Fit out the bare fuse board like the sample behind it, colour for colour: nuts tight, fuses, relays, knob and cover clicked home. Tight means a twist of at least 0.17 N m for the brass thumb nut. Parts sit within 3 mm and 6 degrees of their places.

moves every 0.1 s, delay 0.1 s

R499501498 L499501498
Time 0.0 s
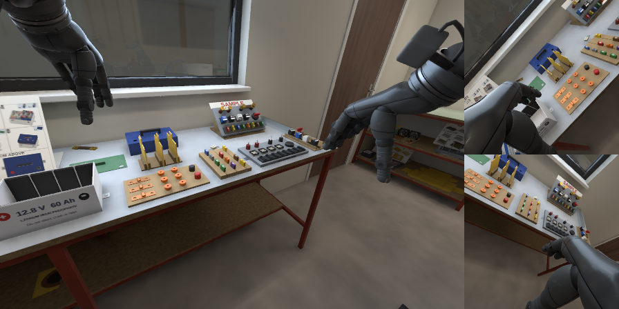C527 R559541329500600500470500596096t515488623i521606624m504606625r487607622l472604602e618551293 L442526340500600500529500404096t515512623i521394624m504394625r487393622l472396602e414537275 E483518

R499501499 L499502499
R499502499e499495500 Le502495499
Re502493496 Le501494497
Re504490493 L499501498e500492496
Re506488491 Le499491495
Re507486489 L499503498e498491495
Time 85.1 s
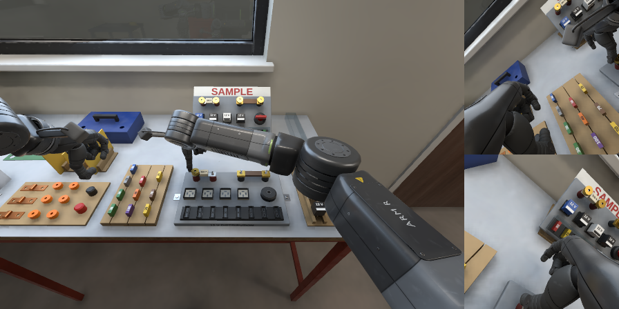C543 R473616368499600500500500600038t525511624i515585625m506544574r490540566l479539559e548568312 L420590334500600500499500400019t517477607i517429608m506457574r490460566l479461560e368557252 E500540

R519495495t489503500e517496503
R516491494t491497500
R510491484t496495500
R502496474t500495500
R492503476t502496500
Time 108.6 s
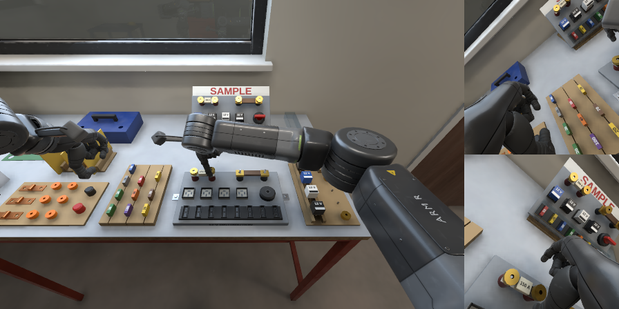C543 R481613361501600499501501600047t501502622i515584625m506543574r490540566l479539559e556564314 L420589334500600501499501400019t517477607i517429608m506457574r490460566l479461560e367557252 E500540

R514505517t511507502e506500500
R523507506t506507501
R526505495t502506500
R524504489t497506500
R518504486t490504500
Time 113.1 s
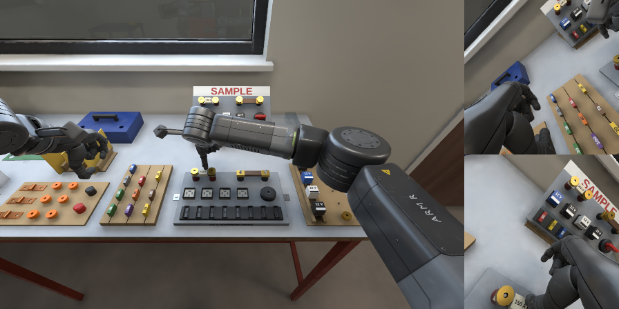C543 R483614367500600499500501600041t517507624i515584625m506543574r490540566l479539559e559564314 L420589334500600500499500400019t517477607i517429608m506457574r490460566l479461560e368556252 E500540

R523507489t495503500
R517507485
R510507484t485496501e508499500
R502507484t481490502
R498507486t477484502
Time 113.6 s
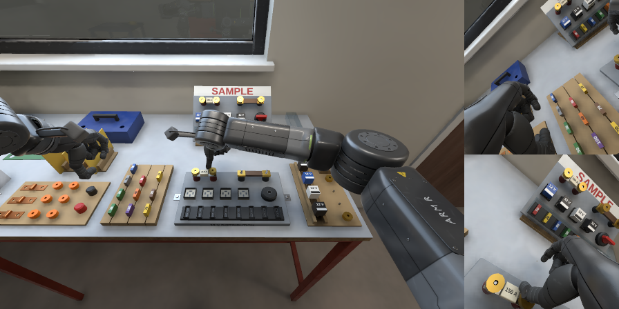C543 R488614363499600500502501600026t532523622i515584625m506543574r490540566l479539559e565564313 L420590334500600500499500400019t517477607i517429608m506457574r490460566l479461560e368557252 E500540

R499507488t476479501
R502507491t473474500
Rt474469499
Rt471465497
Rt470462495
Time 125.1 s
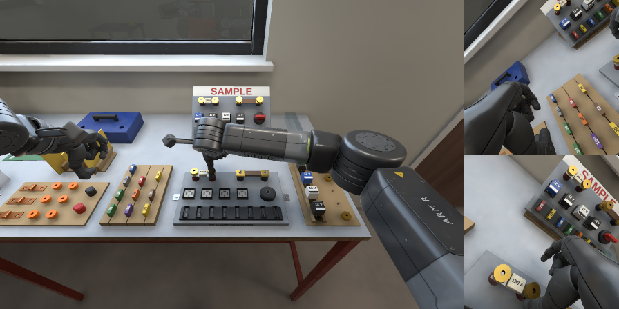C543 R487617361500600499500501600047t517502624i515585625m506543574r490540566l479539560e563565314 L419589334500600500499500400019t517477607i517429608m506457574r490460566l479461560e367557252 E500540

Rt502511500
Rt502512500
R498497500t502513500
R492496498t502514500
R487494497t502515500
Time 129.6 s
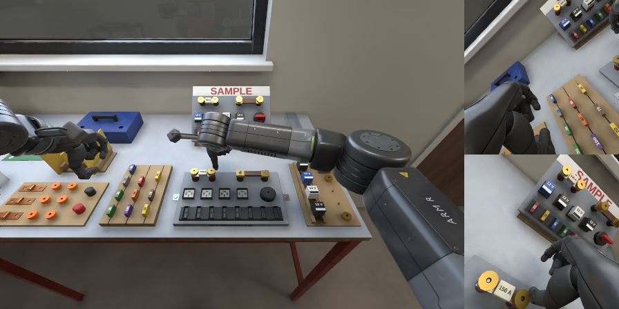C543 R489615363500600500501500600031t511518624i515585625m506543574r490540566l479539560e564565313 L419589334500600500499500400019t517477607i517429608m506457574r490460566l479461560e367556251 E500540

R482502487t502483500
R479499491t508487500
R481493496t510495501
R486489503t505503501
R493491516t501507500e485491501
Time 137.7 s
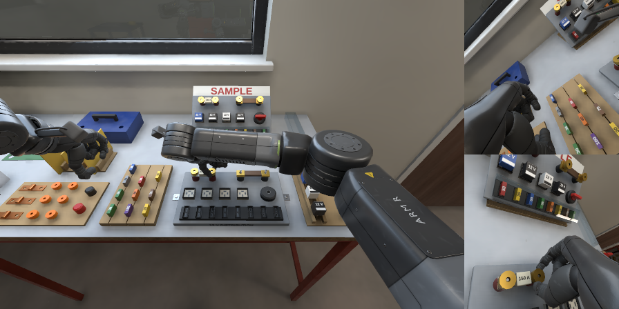C543 R486616354500600501555499583008t511531623i517562625m507545563r490543556l478541550e549565313 L420589334500600501499500400019t517477607i517429608m506457574r490460566l479461560e367556252 E500540

Rt516529488
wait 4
Rt513521493i502479492
Rt504506499i500494499
Rt500499500i500501500
Rt500499500i500501500
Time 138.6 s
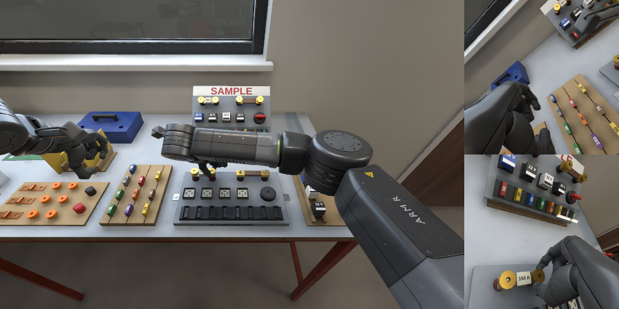C543 R486616354500600501555499584010t510529624i517563626m507545563r490543556l478541550e549565313 L420589334500600500499500400019t517477607i517429608m506457574r490460566l479461560e367556252 E500540

Rt501498500i500502500
Rt501498500i500502500
Rt502494500i500506500m500499502r500499502l500499501
Rt503495500i498507499m500499506r500499504l501498505
Rt503496501i498504500l500499504
Rm500500506r500499506l501498504
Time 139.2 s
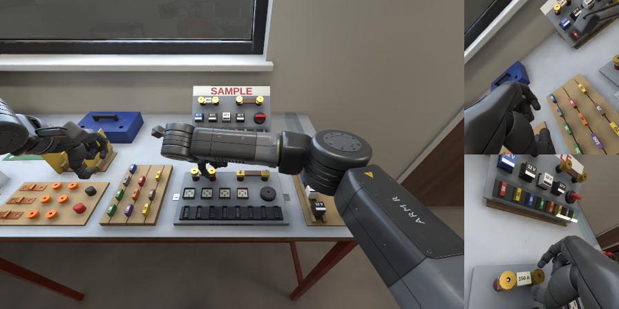C543 R486616354500600501555499583020t513523624i516571625m507544567r490542559l478540554e549565313 L420589334500600500499500400019t517477607i517429608m506457574r490460566l479461560e368557252 E500540

Rt502500500m500500506r500500504l501499504
Rt501501500r500500503
R501499499500495500500r500500502l500501503
R501499499500477500500m500500502r500500502l500500502
R502499499499458500500
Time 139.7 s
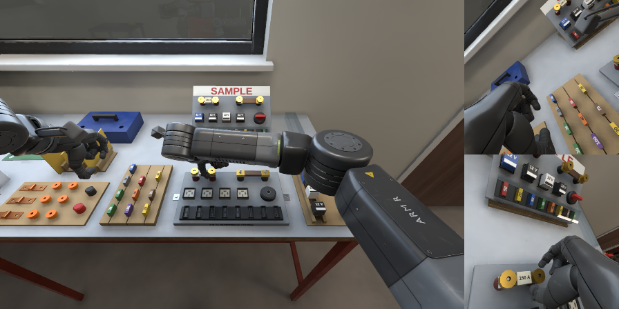C543 R486616354500600501546499589019t514523624i515571626m507543574r490541564l479539559e552565313 L420589334500600500499500400019t517477607i517429608m506457574r490460566l479461560e368557252 E500540

R503499499499447500500r500499501e549494501
R502499499499444501500r500499501
R501499499500443501500
R501499499500448501500e539499494
R501498499501466501500
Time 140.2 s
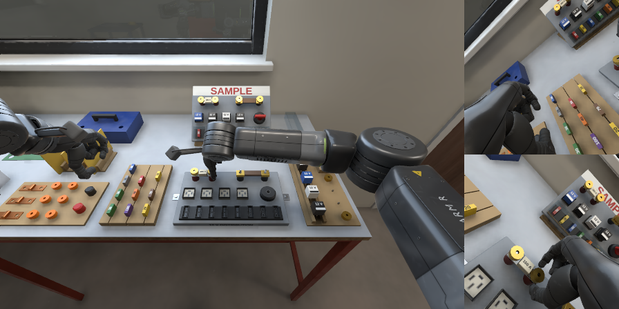C543 R486616354501600500461500592019t514523624i515571626m507543574r490540566l479539559e573563312 L420589334500600500499500400019t517477607i517429608m506457574r490460566l479461560e367557252 E500540

hold
hold
hold
Ri500499500
R501499499t501506500i500493500
R500499498t500511500i500488500
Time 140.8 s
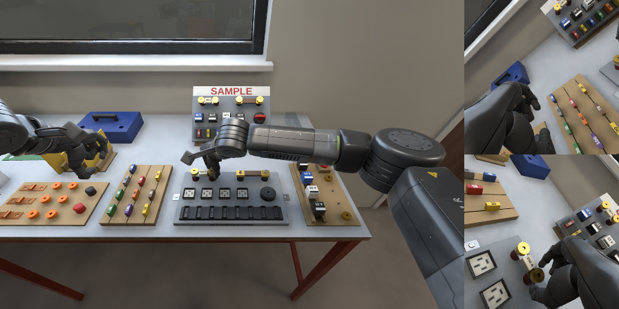C543 R486616354500600500449500586019t515523624i516570626m507543574r490540566l479539559e576563312 L419589334500600500499500400019t517477607i517429608m506457574r490460566l479461560e367557252 E500540

Rt500509500i500491500
Rt501507498i501491497m500500499r500500499l500501499
R501499498499500500500t502518494i503481492m500500497r500500497l500501498
R501499498499502500500t504528488i506471486l501500497
R501498498500511500500t504529488i506470486m500500497r500500497l501501497
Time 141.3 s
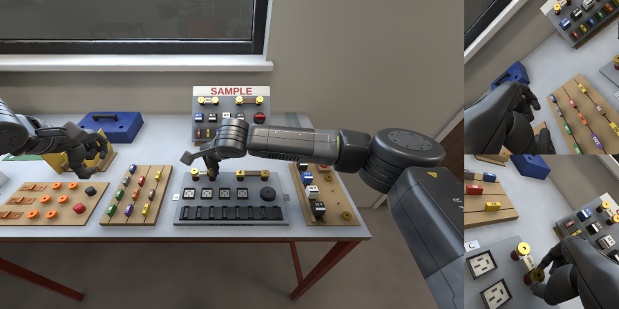C543 R486616354500600500449500586008t514531624i515563625m507544573r490540564l478539558e576563312 L420589334500600500499500400019t517477607i517429608m506457574r490460566l479461560e367557252 E500540

R501498498501522500500t504529488i506469486m500500497r500500497
R501498498501529500500t505529488m500500497l501500498
R501498498500531500500m500500497r500500497l500500498
R501498499500532500500t509529488m500500497l500500498e474499503
R502498499500531500500
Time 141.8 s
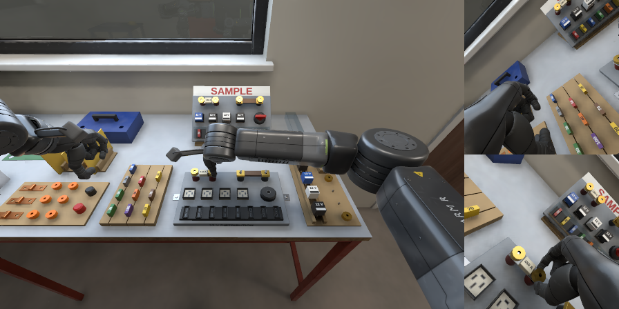C543 R486616354499600500484500599006t508532623i516563625m507544568r490540560l479540554e568564313 L420589334500600500499500400019t517477607i517429608m506457574r490460566l479461560e368556251 E500540

R503498498500525500500t514529488m500500497r500501498l500501498
R503498498500517500500t517529488m500500497
R502498499500500500500
Rt520529488m500501498r499501498l500501499
R502498498
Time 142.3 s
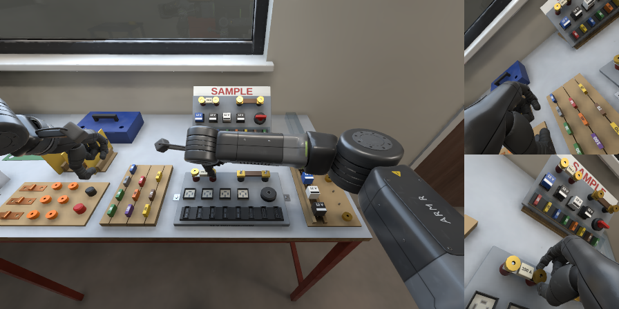C543 R486616354499600500508500600005t504532623i517562625m507544564r490541557l479541552e564565313 L420590334500600500499500400019t517477607i517429608m506457574r490460566l479461560e368556251 E500540

Rt521530487i504471487l500501499
Rt521530487r500502499
R501499499500500500500
Rt522530487i505472488
hold
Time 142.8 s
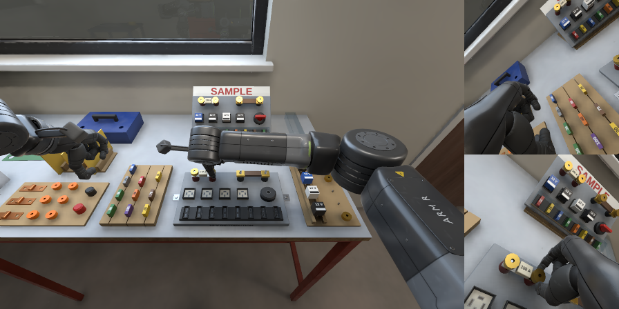C543 R486616354499600500506500600006t511532623i515562625m507545563r490543556l478542551e564565313 L420589334500600501499501400019t517477607i517429608m506457574r490460566l479461560e367557252 E500540

hold
hold
Rt513526489i504476490
R495498498t506511497i501490497
R495498498500501501500t500499500i500501500
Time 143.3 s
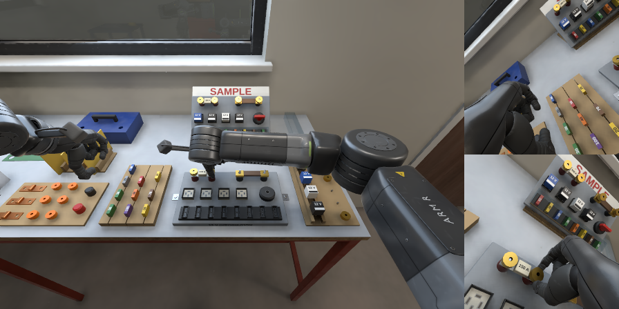C543 R486616355499600500506500600007t512532623i515562625m507545563r490543556l478542551e563565314 L419590334500600500499500400019t517477607i517429608m506457574r490460566l479461560e367557252 E500540

hold
Rt502498500i500501500
Rt503499500i500501500
R501498499t501496500i500502500
Rt502493500i500506499m500499505r500499502l500500503
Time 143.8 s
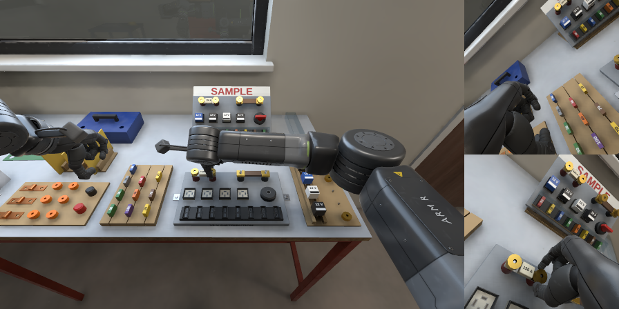C543 R485616354498600500507500600012t512529624i515567626m507545563r490543556l478542551e563565313 L419590334500600500499500400019t517477607i517429608m506457574r490460566l479461560e368557252 E500540

Rt502494500i500506499m500499504r500498506l501498505
Rt502497501i500503500m499500506r500498504l501497506
Rt502499500m499500506r500498506l500499503
Rt501500500m500500506r500499505l500500502
R501498499t501500500i500499500m500500502r500499505l500500502
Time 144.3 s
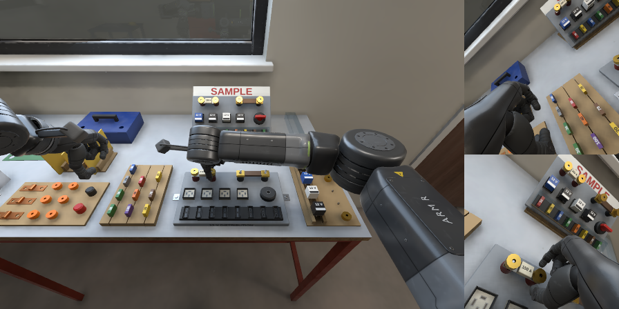C543 R486616354498600500507500600020t514523624i515572626m506544571r490540562l478540557e563565313 L420590334500600500499500400019t517477607i517429608m506457574r490460566l479461560e367557252 E500540

R502490499m500500502r500500502
R504479498i500499500r500500501
R518476494500498500500m500500502l501500501
R536480487500495500500
R551488483500494500500e554492491
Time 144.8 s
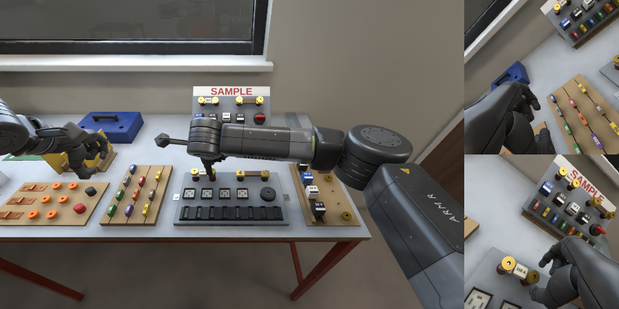C543 R490610353498600500505500600020t515523624i515571626m506543574r490540566l479540559e571562313 L420590334500600500499500400019t517477607i517429608m506457574r490460566l479461560e368557252 E500540

R557493481500493500500l500499501
R558497480500493499500
R558499480499493499500
R556499480499494499500e557498472
R556499479499494500500e557497466
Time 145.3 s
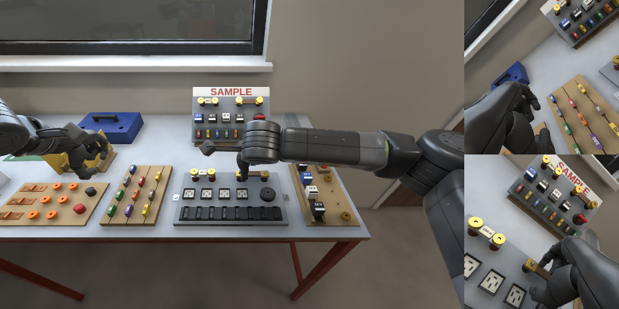C543 R516607344499600500494500600020t515523624i515571626m506543574r490540566l479539560e599561303 L419590334500600500499500400019t517477607i517429608m506457574r490460566l479461560e367557252 E500540

R555499478500493500500e556497460
R556499478500493500500e554498454
R556500479500493500500
R557501479499493500500
R556500480499493499500
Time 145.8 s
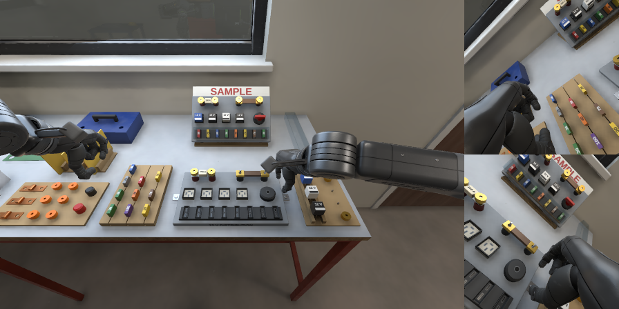C543 R542607334499600501483499599020t515523624i515571626m506543574r490540566l479539560e624560280 L419590334500600500499500400019t517477607i517429608m506457574r490460566l479461560e367557252 E500540

R555499480500494499500
R555499480500494500500
R557500479500493500500
R556501480499493500500
R552503482500494500500
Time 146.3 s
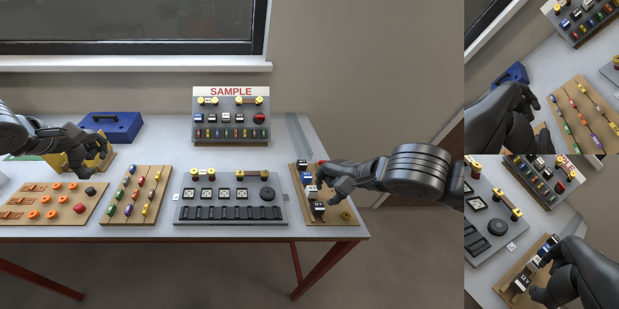C543 R569608325500600500472500596020t515523624i515571626m506543574r490540566l479539560e638558248 L419589334500600501499501400019t517477607i517429608m506457574r490460566l479461560e367557252 E500540

R538510486500495500500
R523518491
R510524496
R503525500
R500520501
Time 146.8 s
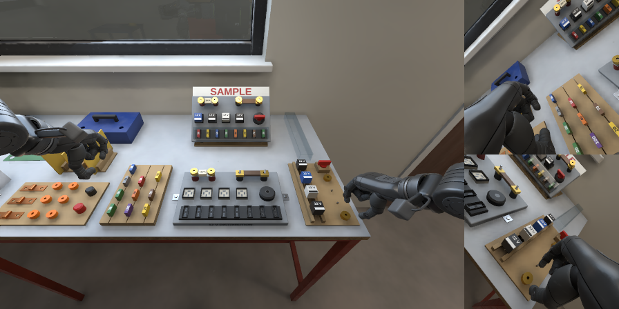C543 R582615320500600500466500594020t515523624i515571626m506543574r490540566l479539560e640557236 L419589334500600501499501400019t517477607i517429608m506457574r490460566l479461560e367557252 E500540

R500514501
R500507500
hold
hold
hold
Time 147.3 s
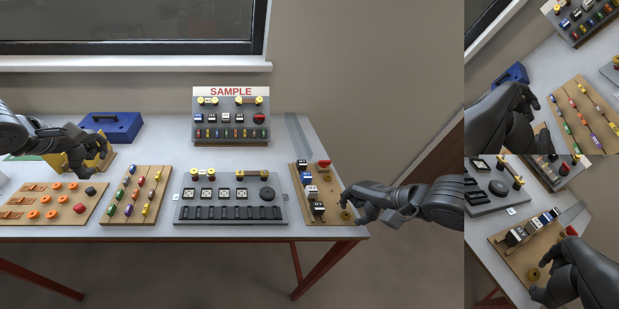C543 R582620320500600500467500594020t515523624i515571626m506543574r490540566l479539560e640558237 L419589334500600501499501400019t517477607i517429608m506457574r490460566l479461560e367557252 E500540

hold
hold
R500500502
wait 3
R498504501
R497509502
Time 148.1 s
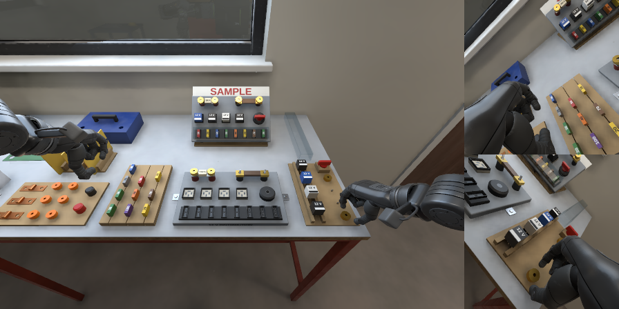C543 R582620320500600500467500594020t515523624i515571626m506543574r490540566l479539560e640558237 L419589334500600501499501400019t517477607i517429608m506457574r490460566l479461560e367557252 E500540

R498512503
R500510503
R500506502
hold
hold
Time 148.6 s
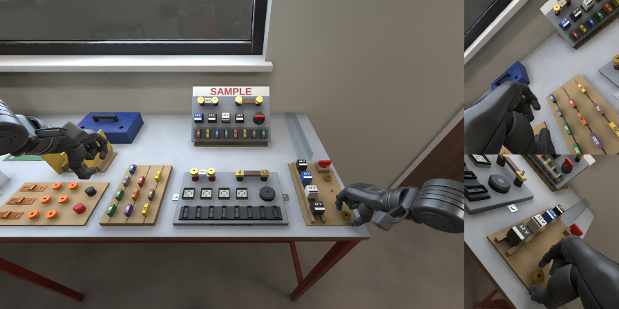C543 R582624321500600500467500594020t515523624i515571626m506543574r490540566l479539560e640559240 L419589334500600501499501400019t517477607i517429608m506457574r490460566l479461560e367557252 E500540

hold
Rt500505500i500494500
Rt500510500i500489500
Rt500503500i500496499l500500499
Rt501509498i501490497m500500498r500500498l500501498
Rt501514496i502486495m500500497r500500497l501500497
Rt502517495i503484495r500500497l501501497
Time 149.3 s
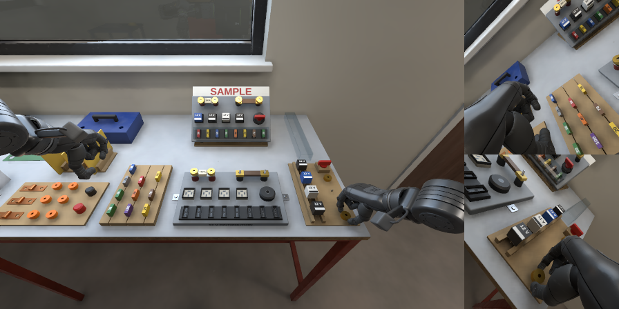C543 R582624321500600500467500594009t515529624i515563625m506544573r490540565l478539558e640559239 L419589334500600501499501400019t517477607i517429608m506457574r490460566l479461560e367557252 E500540

R500499501m500500497r500500497
Rm500500497r500500497l501500498
R500495501m500500497r500500497l500500498
R499489500m500500497r500500497l500500498
R499477501
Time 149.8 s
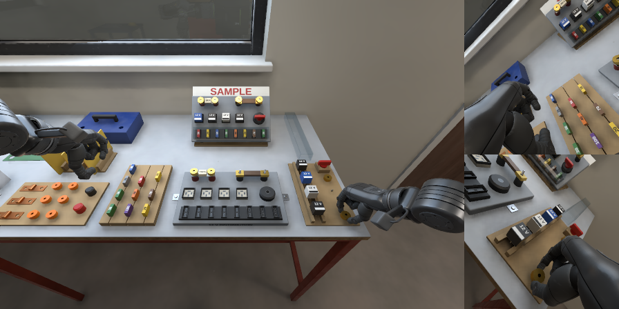C543 R582624321500600500467500594008t515530624i516563625m506544569r490540560l479540555e640559239 L419589334500600501499501400019t517477607i517429608m506457574r490460566l479461560e367557252 E500540

R499465503m500500497r500501497l500501498
R489461508
R472467513499499500500m500500497l500501498
R455478519e492501551
R447489522m500501498r499501499l500501499e486500561
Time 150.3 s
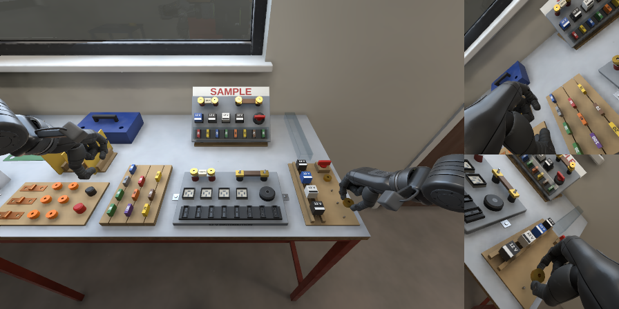C543 R575609325499600500466500594008t515530624i516563625m507544565r490541557l478541552e638558249 L419589334500600501499501400019t517477607i517429608m506457574r490460566l479461560e367557252 E500540

R445495524500499499500e479499565
R446498524e476502562
R448498525501499500500t502516495r500502499e470502559
R449500525e467503555
R449499525e464502551
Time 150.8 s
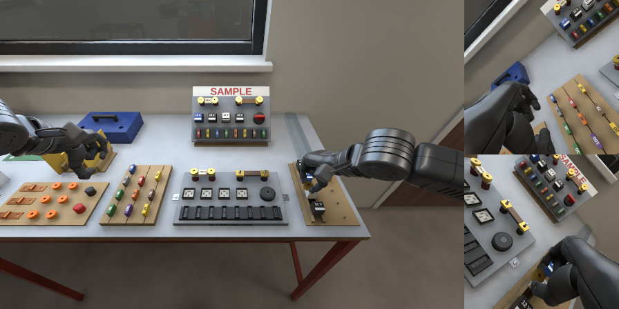C543 R550607336500600499465501594009t515530624i516563625m507545563r490542556l478542551e626559278 L419590334500600500499500400019t517477607i517429608m506457574r490460566l479461560e367556252 E500540

R449499524e461501548
R448497524500499500500
R446496522
R446496521
R447496520501499501500
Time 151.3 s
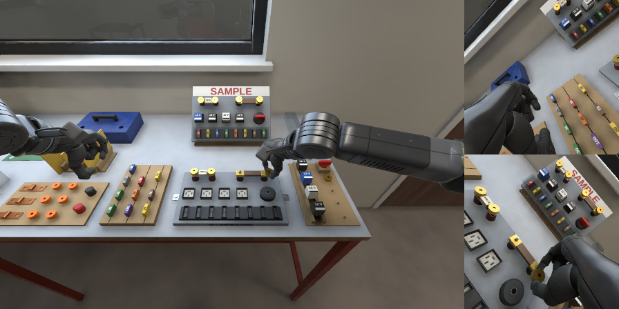C543 R524606348500600499464501593009t515530624i516563625m507545563r490543556l478542551e605559299 L419589334500600500499500400019t517477607i517429608m506457574r490460566l479461560e367557252 E500540

R457500518e460499524
R472506513
R487510507
R498511502
R501508499
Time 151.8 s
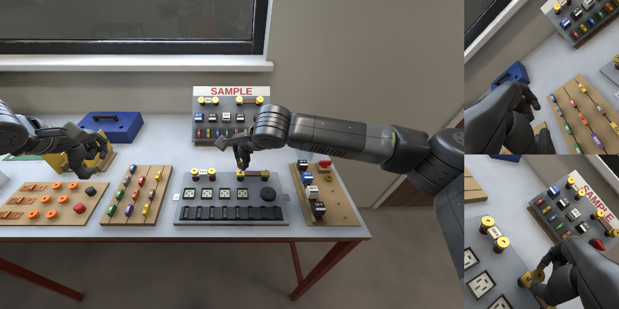C543 R509609355500600499463501593009t515530624i516563625m507545563r490543556l478542551e594560306 L419590334500600500499500400019t517477607i517429608m506457574r490460566l479461560e367557252 E500540

hold
R501500499t503516495
hold
hold
hold
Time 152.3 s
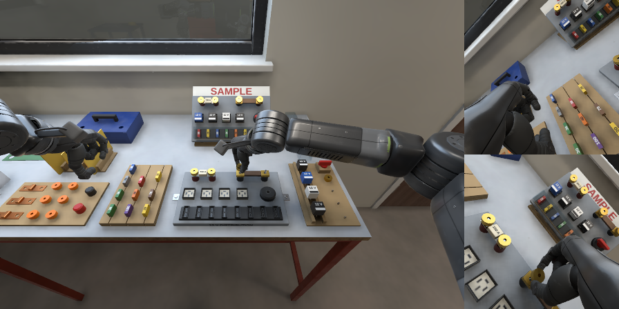C543 R509611355500600500463500593009t516530624i516563625m507545563r490543556l478542551e594561306 L419589334500600500499500400019t517477607i517429608m506457574r490460566l479461560e367557252 E500540

hold
R502498498
hold
hold
hold
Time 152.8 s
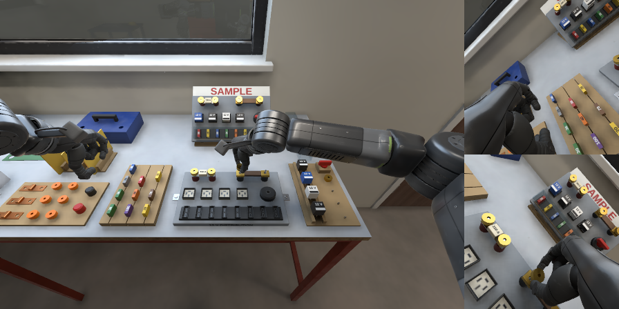C543 R509610355500600500463500593009t516530624i516563625m507545563r490543556l478542551e594561306 L419589334500600500499500400019t517477607i517429608m506457574r490460566l479461560e367557252 E500540

hold
R502500499
hold
R502501499
R501502499
R500502499
R500502499
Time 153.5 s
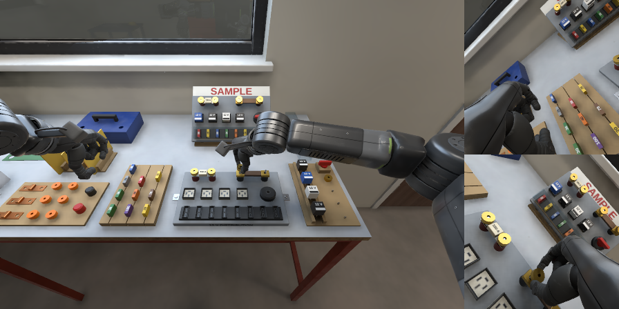C543 R509612354500600500463500593009t516530624i516563625m507545563r490543556l478542551e594562306 L419589334500600500499500400019t517477607i517429608m506457574r490460566l479461560e367557252 E500540

R500502498
R502502497
R502502498
R503502500
R502502501
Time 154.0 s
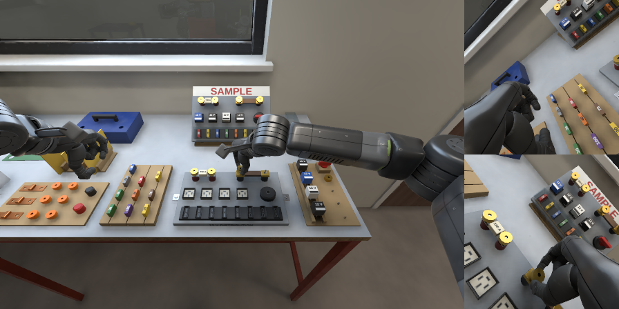C543 R509613354500600500463500593008t516531624i516563625m507545563r490543556l478542551e594562305 L419589334500600500499500400019t517477607i517429608m506457574r490460566l479461560e367557252 E500540

R501502501
R500502499
R501502499500503500500
R501502499500516500500
R501502499500531499500
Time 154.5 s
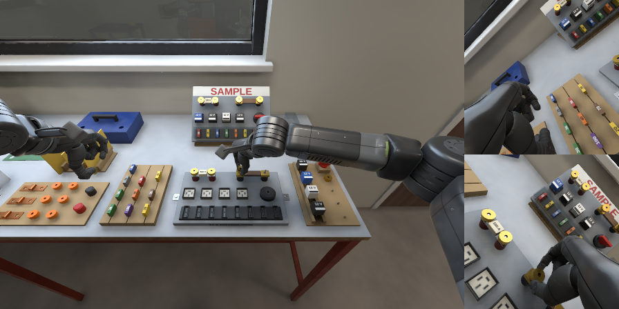C543 R509614355499600500469500595008t517530624i516563625m507545563r490543556l478542551e593563306 L419589334500600501499501400019t517477607i517429608m506457574r490460566l479461560e367557252 E500540

R500501499500541499500
R501501499500543500500
R501501499500543500500
R501501500500544500500
R501500500500544499500
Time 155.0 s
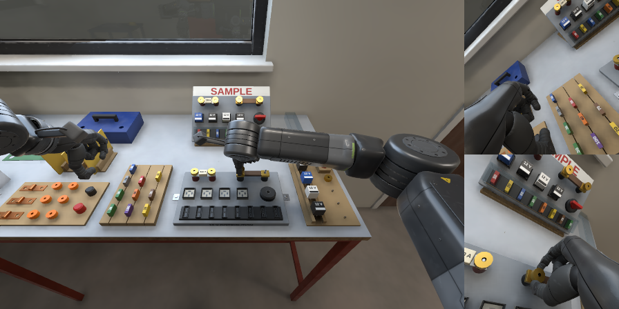C543 R509614355499600500537500593008t516530624i516563625m507545563r490543556l478542551e578566311 L419589334500600500499500400019t517477607i517429608m506457574r490460566l479461560e367557252 E500540

R501500499500541499500i501486496
R501501499500528499500
hold
hold
R502500499499501500500
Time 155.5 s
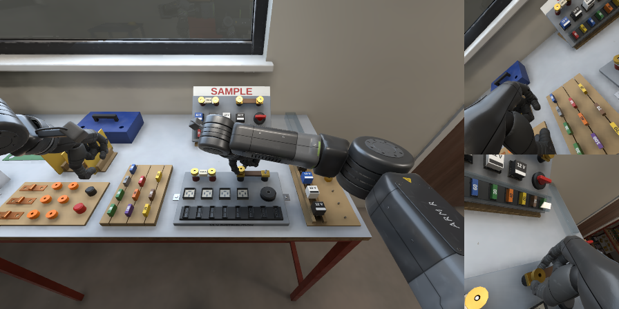C543 R510613354500600500569500572008t516530624i515563625m507545563r490543556l478542551e568568313 L420589334500600500499500400019t517477607i517429608m506457574r490460566l479461560e367557252 E500540

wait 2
Rt500508498i501493498
Rt499500500i500499500
Rt500499500i500501500
R501501499t500499500i500502500
Rt500498500i500502500
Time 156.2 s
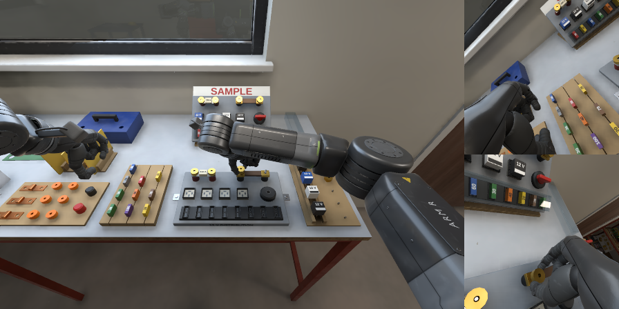C543 R510614354500600499569501572012t516528624i515565625m507545563r490543556l478542551e567568313 L420589334500600500499500400019t517477607i517429608m506457574r490460566l479461560e367557252 E500540

Rt500498500i500503500
Rt500491500i500509500m500500502r500498504l501498502
Rt500490500i500510500m500498507r500499504l500499503
Rm500498508r500498507l501498506
Rm500499507
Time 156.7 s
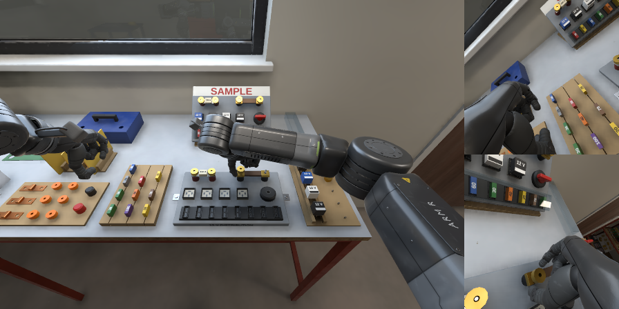C543 R510614354500600499570501572025t516519624i515575625m507543569r490541560l478540555e567568313 L420589334500600500499500400019t517477607i517429608m506457574r490460566l479461560e367557252 E500540

Rm500501505r500500503l500500503
Rr500500502l500500502
R503498505501496500500t500495500i500505500r500500502l500500502e503491501
R506498516501488500500t499492500i500508500e509484501
R507498525500482500500r500500502
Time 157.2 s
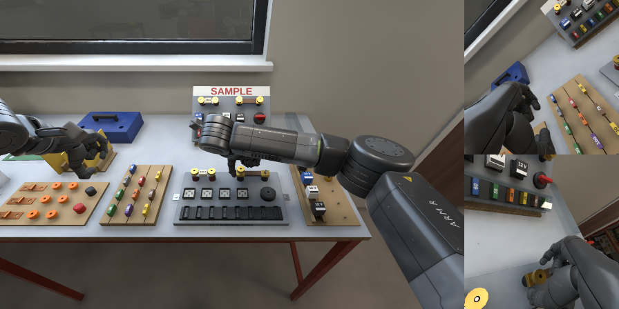C543 R510614357500600500565500576034t515513624i515580625m507544574r490541565l478539559e569566313 L420589334500600500499500400019t517477607i517429608m506457574r490460566l479461560e367557252 E500540

R504499528500480500500
R504499524500479500500r500499501
R508498520501479500500t500504501
R512498510501479500500t498506501
R514498498501479500500t496507500
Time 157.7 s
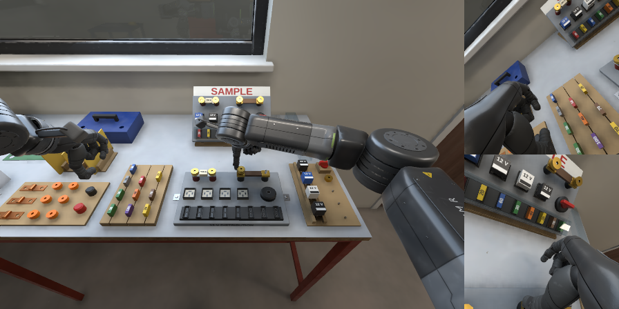C543 R512614367501600500536500593041t521508625i515584625m507544574r490540566l478539559e577563312 L420590334500600500499500400019t517477607i517429608m506457574r490460566l479461560e368557252 E500540

R510499486500479500500t493504500
R503500478500479500500t492499500e524498493
R492501476500480500500t493494500
R484500479500484500500t497491500
R480499490500490501500t500491500
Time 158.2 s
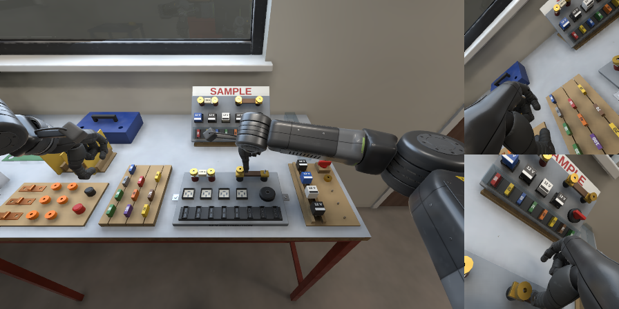C543 R511614360501600500504499600037t510512624i515584625m507544574r490540566l478539559e585563309 L419589334500600501499501400019t517477607i517429608m506457574r490460566l479461560e367557252 E500540

R480499503t502494500
R486500514t503498500
R493499520500500500500t505502500
R505499521
R514498518t502508500
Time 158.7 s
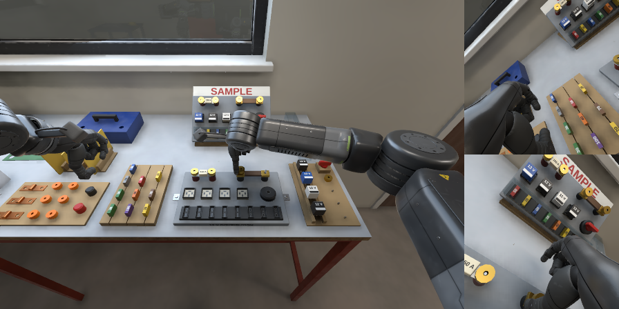C543 R506614366501600500500500600047t518502624i515584625m507544574r490540566l478539559e580563311 L420590334500600500499500400019t517477607i517429608m506457574r490460566l479461560e368557252 E500540

R520499509t498509500
R523499497t496508500
R519500484t493503500e520497494
R511501475t493498500
R500502474t493492500
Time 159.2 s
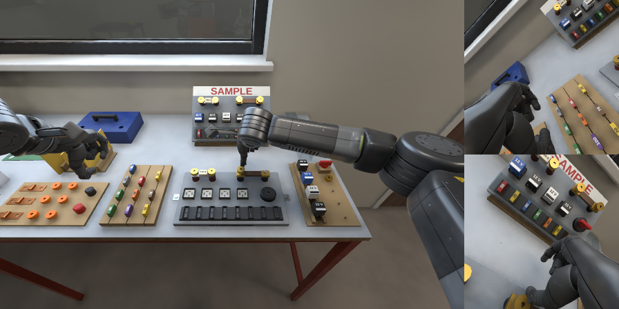C543 R513613364501600501501499600028t515521623i515584625m507544574r490540566l478539559e586562308 L420589334500600500499500400019t517477607i517429608m506457574r490460566l479461560e367556251 E500540

R490502478t497488501
R483500490t500488501
R481500503t503492500
R487500514t503498500
R495499519t504502500
